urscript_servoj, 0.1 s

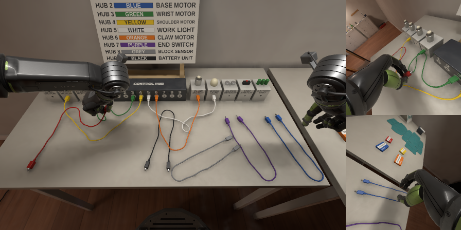R joints 123 71 -129 121 -112 104 -44, 384 -429 145, 3 0 -100, -1 -100 0, 23, tips 15 28 125, 24 66 126, 6 65 126, -10 41 66, -21 39 60. L joints 98 37 -112 107 -112 102 -25, 479 244 95, 14 -1 -99, -12 -99 -1, 5, tips 16 -39 123, 23 -61 125, 6 -58 124, -10 -43 56, -22 -42 50. Torso joints 389. Base. Head 0 52. Camera 98 -1 550, 62 0 -79, 0 -100 0
servoj([2.1386, 1.2409, -2.2516, 2.1037, -1.9545, 1.8118, -0.7681]) # right
rq_move(195) # right
set_thumb([0.015, 0.028, 0.125]) # right
set_index([0.024, 0.066, 0.126]) # right
set_middle([0.006, 0.065, 0.126]) # right
set_ring([-0.010, 0.041, 0.066]) # right
set_little([-0.021, 0.039, 0.060]) # right
servoj([1.7169, 0.6526, -1.9567, 1.8736, -1.9546, 1.7809, -0.4304]) # left
rq_move(241) # left
set_thumb([0.016, -0.039, 0.123]) # left
set_index([0.023, -0.061, 0.125]) # left
set_middle([0.006, -0.058, 0.124]) # left
set_ring([-0.010, -0.043, 0.056]) # left
set_little([-0.022, -0.042, 0.050]) # left
set_torso([0.389])
set_base([0.000, 0.000, 0.0000])
set_head([-0.0004, 0.9059])

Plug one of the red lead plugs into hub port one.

rq_move(196) # right
set_index([0.023, 0.066, 0.126]) # right
set_middle([0.006, 0.065, 0.125]) # right
servoj([1.6805, 0.6291, -1.9675, 1.8491, -1.9743, 1.7640, -0.4095]) # left
rq_move(255) # left
set_thumb([0.018, -0.061, 0.113]) # left
set_index([0.021, -0.048, 0.120]) # left
set_middle([0.006, -0.047, 0.119]) # left
set_ring([-0.010, -0.042, 0.056]) # left
set_little([-0.021, -0.042, 0.051]) # left
set_base([0.000, 0.000, 0.0002])
